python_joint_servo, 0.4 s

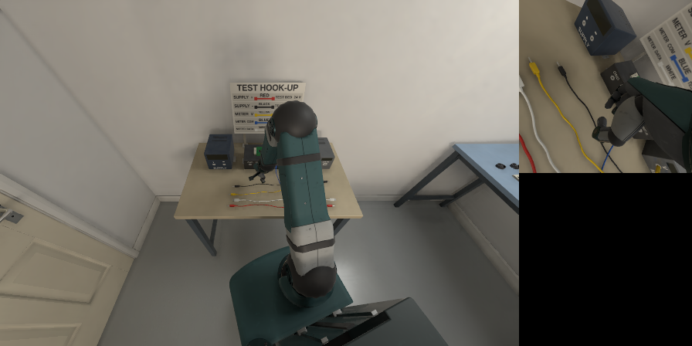R joints 8 38 118 -7 -12, 567 -62 97, -10 -11 -99, 99 3 -10, 12, tips 18 28 107, 17 66 108, 6 43 74. Torso joints 742. Base. Head -20 50. Camera 13 147 840, 61 -22 -76, -34 -94 0
arm.servo_j([0.138, 0.655, 2.052, -0.117, -0.209])
arm.gripper.move(0.012)
arm.move_thumb(0.018, 0.028, 0.107)
arm.move_index(0.017, 0.066, 0.108)
arm.move_middle(0.006, 0.043, 0.074)
torso.move(0.742)
base.move(0.000, 0.000, 0.000)
head.move(-0.348, 0.866)

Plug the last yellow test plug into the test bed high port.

arm.servo_j([0.001, 0.711, 2.161, -0.408, 0.327])
arm.move_thumb(0.017, 0.028, 0.106)
arm.move_middle(0.006, 0.044, 0.074)
